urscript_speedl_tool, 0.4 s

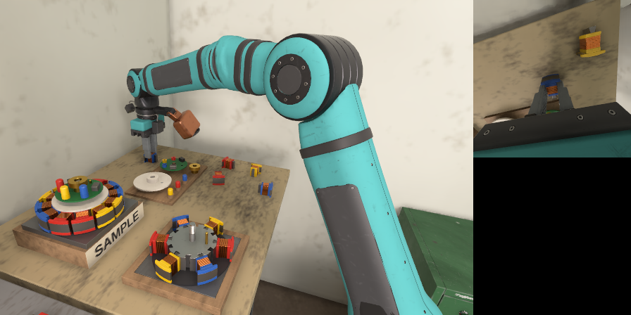R -257 376 821, 1 100 0, 35 0 94, 20. Base. Camera 408, 3 42 91, 100 -6 0

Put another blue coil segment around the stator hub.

speedl(in_tool([0.002, 0.000, -0.017, 0.01, 0.00, -0.01]), a=5)
rq_move(255)
set_base([0.000, 0.000, 0.000])
